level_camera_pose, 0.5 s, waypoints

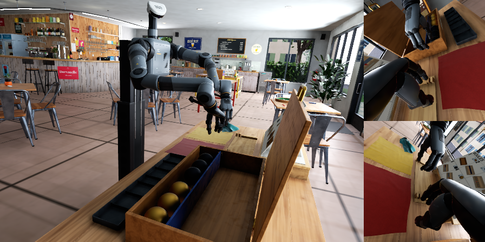R 179 336 1105, 0 100 0, 74 0 67, 40, tips 17 18 124, 26 75 125, 6 75 124, -13 40 67. L 256 335 1282, 0 100 1, -4 -1 100, 40, tips 17 -19 124, 26 -75 125, 6 -75 124, -13 -40 67. Base. Camera 495, 1 26 97, 100 -6 0
R545584526500600500574500567040t500500500i500500500m500500500r500500500 L564584571500600501496499600040t500500500i500500500m500500500r500500500 B500500500

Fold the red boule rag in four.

R545611526500600500574500567040t500501500m500501500 L564611571500600500496500600040
